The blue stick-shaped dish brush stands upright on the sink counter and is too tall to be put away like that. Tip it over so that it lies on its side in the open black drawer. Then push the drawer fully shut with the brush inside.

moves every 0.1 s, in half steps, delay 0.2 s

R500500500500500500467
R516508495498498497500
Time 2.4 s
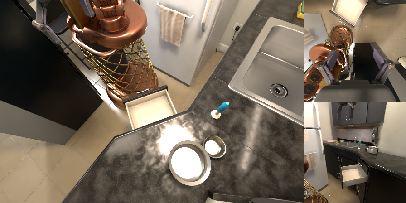C566 R447558331500600500441500419096e440498388

R538522489494498490500
R561536481491496482500
R580544477487494475500
R592550474485494472500
R596550474482492471500
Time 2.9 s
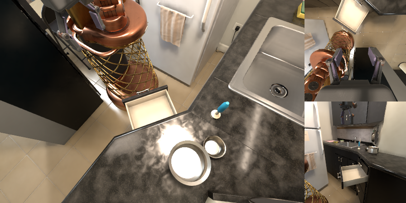C566 R456564328509600496444502417068e440500388

R596552474482492471500
R596550474481494469500
R595550475483494468500
R595550475484492470500
R595550475482494471500
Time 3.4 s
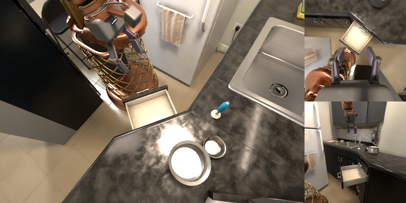C566 R482578321534593484450503414063e440505386

R596550474481494469500
R595550475481494469500
R595548472481494469500
R595550475483494468500
R595552475483492468500
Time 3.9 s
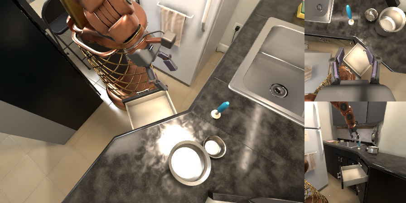C566 R507591313557578475456503410063e441517377

R592550474482494471500
R592546474482494471500
R576542479484496474500e515592463
R556536484488498481500e513574476
R534520493493500488500
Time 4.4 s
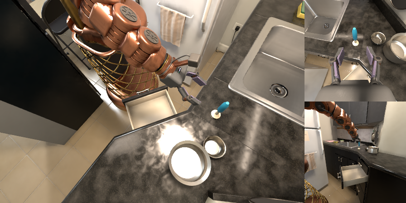C566 R531604307577557471463501407063e443539364

R514506496496500493500
hold
R500500500
hold
hold
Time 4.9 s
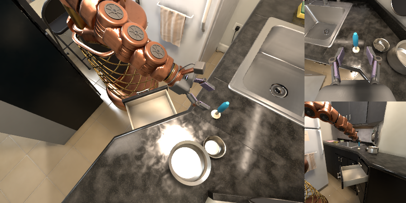C566 R537608305581550469464500407063e446550360

R517510494
R536522485
R548530480
R547530478
R541528482
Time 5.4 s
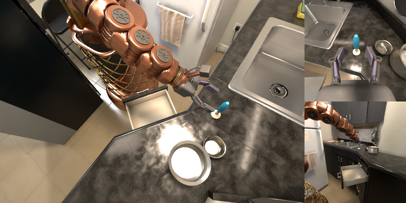C566 R542611303581550469465500406063e450552359

R529518487
R516510495
Re512488493
hold
hold
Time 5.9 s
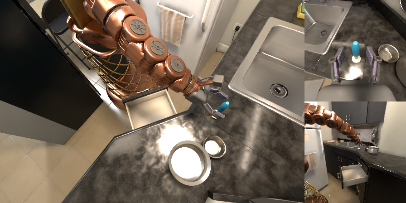C566 R550616300581550469464500407063e461558358

hold
R500500500500500500460
R500500500500500500460
R500500500500500500460
R500500500500500500460
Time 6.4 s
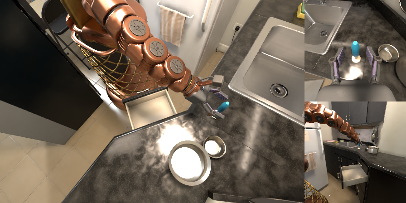C566 R550616300581550469464500407062e461556357

R500500500500500500460
R500500500500500500460
R500500500500500500464
hold
hold
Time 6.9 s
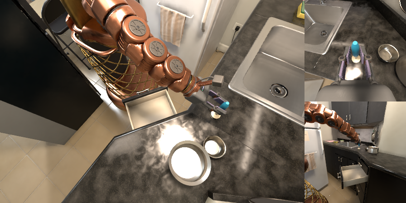C566 R550616300581550469464500407023e461556357

hold
hold
hold
R498496501
R492484502501500502500
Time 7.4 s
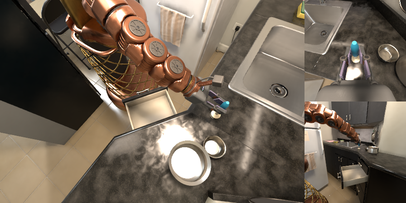C566 R550616300581550469464500407020e461556357

R485468507500500504500
R477452509500498504500
R473444510501498506500
R475452506
R484466505502498503500
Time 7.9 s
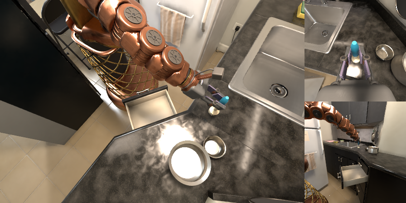C566 R547609302580552469464499407020e459550358

R492484502
hold
hold
hold
R485496507501498509500
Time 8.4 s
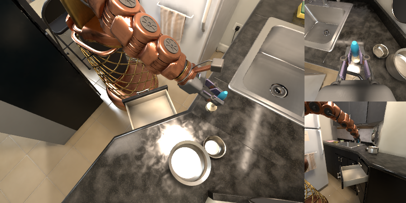C566 R544603302579554470465499406020e456542360

R469496514502496518500
R452496520503494528500
R444500523505492535500e517446527
R437504524507492538500e522450529
R437508524508492540500
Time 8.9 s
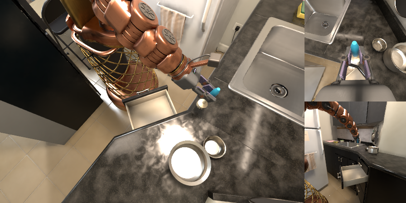C566 R536602306571565473468495405020e456535362

R437512524508490540500
R437518524507492538500
R436522525507492538500
R437526527508492540500
R440532525505492539500
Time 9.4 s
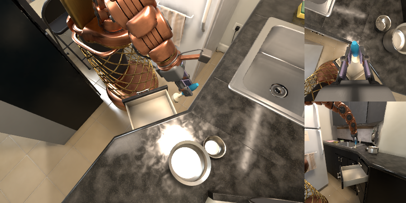C566 R520605313547586481477491403020e461524369

R440538525505490539500
R442544524505490539500
R444552523508492540500
R445560522508492540500
R449568520505492539500
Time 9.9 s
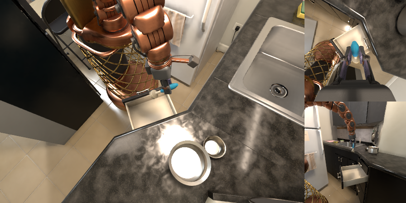C566 R504615319516598488489490401020e469523373

R454578521505492539500
R458586519505492539500
R463594513506492536500
R470602512505492535500
R476606510504492533500
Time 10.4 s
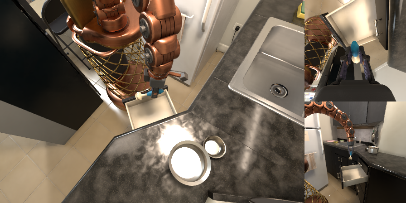C566 R492635324483598494499493400020e483533371

R482606509502494529500
R489608505503494524500
R492608502502494522500
R497608502502496518500
R498608501501496513500
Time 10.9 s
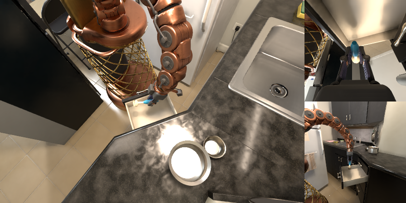C566 R486663326457590496506498400020e499558365

R500604500500498507500
R498598501499498503500
R500578500
R501558497e491550489
R500542500
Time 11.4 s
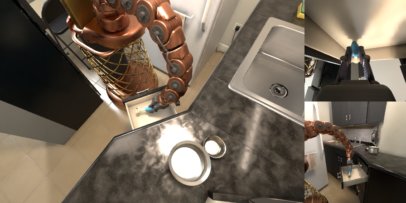C566 R486690327448585496508501400020e505584358

R498530501
R499514498
R499504498
hold
hold
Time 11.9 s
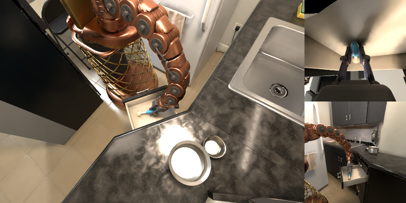C566 R486699326448586496508500400020e503593356

R500500500500500500523
hold
hold
hold
hold
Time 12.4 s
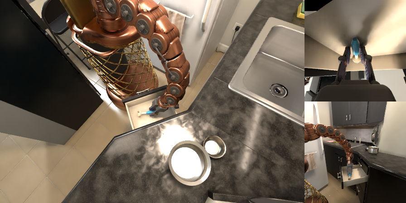C566 R486699326449586496508500400031e503593356

hold
R500498500
R503482501
R506460501500502500500
R506438501500506496500
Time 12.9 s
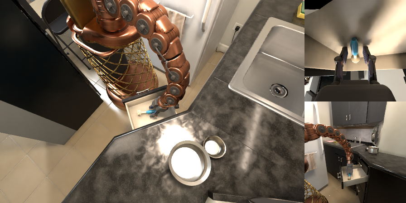C566 R486698326449586496508500400043e503593356

R504428500499510494500
R504424500498514489500
R506426499496518486500
R503444501497516488500
R502462499499510494500
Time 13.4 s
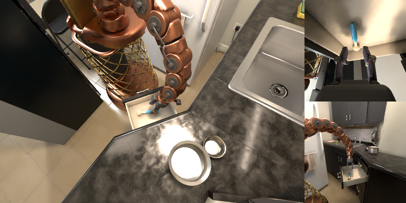C566 R487681327455589498500498400043e503578360

R500482500501506497500
hold
hold
hold
R504500526497508495460
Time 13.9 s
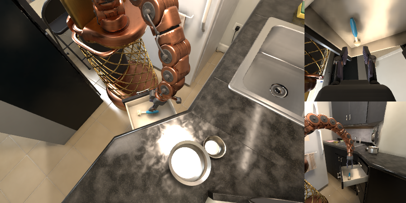C566 R487674327459591500493497400043e500569360

R508502556495516489460
R509500584494522483460
R513500598495528477460
R513502609495530477500
R515502608495532477500
R513510602495532477500
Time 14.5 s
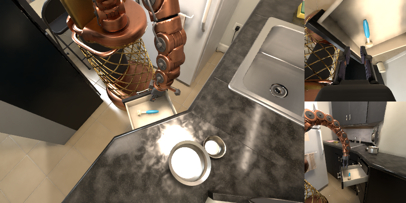C566 R489675342471596501477494403024e500562370

R512518589495532477500
R510542562497530476500
R510558531496526479500
R510550494498518485500
R513530471496510490500
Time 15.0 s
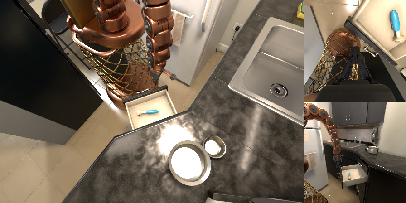C566 R492680366492600501450497413000e495558379

R512512462496504493500
R514502461492502495500
R519500444485500495500
R525500426479500492500
R529500417473500491500
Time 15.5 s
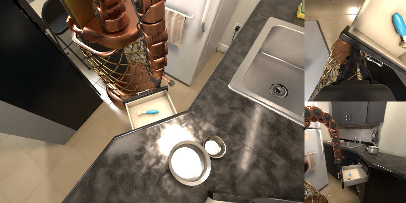C566 R496687361501600498442499419000e492565371

R530500416473500491500
R530500416473500491500
R531500413470500490500
R531498413468500489500
R533498412468500489500
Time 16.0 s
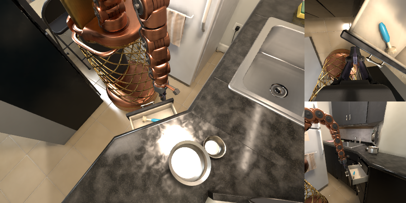C566 R503688340508597476441486420000e493568368

R529500414468500489500e504530479
R529502417469500488500
R525502422470500490500
R524500429473500491500
R519498446480500494500
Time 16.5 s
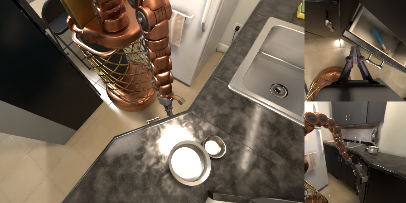C566 R511688317517585451439470427000e495576363

R513498464488500496500
R510500475491500496500
R508500479493500497500
R504500488
R501500494497500499500
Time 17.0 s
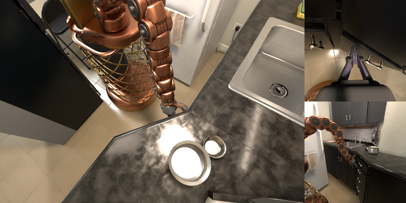C566 R516688303522576438437462432000e496583359

hold
hold
R497494511508500502540
R490486530516500507540
R481476549525500510540
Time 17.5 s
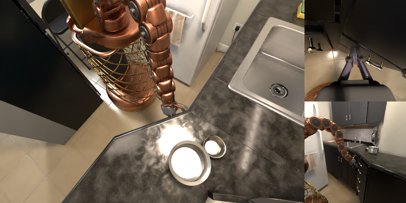C566 R516688302522574437437461433000e496584359

R478470560531500512540
R477456566535500511540
R478438563535500511540
R480424555533500512540
R485418544530500510540
